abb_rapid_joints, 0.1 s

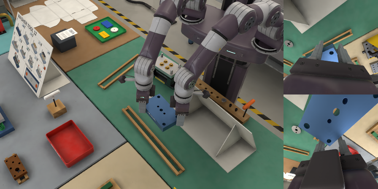R joints -8 50 24 52 -1 55 -111, 582 -117 1063, -1 -2 -100, 86 50 -2, 47. L joints -17 50 14 67 0 49 -42, 547 43 1062, -1 1 -100, 86 51 -1, 47. Torso joints 880. Base. Camera 1212 323 1974, -55 -39 -74, -58 81 0
T_ROB_R: MoveAbsJ [-8.5,49.6,23.6,52.4,-1.5,54.7,-110.8], vmax, fine, tool0;
T_ROB_R: g_MoveTo 46.7;
T_ROB_L: MoveAbsJ [-17.0,50.5,13.8,67.3,-0.5,49.0,-42.2], vmax, fine, tool0;
T_ROB_L: g_MoveTo 47.4;
Set_torso [879.6];
Set_base [0.0,0.0,0.0];

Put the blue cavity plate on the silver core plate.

T_ROB_R: MoveAbsJ [-8.9,49.6,23.2,52.1,-0.3,54.9,-109.8], vmax, fine, tool0;
T_ROB_R: g_MoveTo 43.5;
T_ROB_L: MoveAbsJ [-17.6,50.1,13.8,67.5,0.2,48.6,-43.5], vmax, fine, tool0;
T_ROB_L: g_MoveTo 44.1;
Set_base [-5.2,-6.9,0.0];
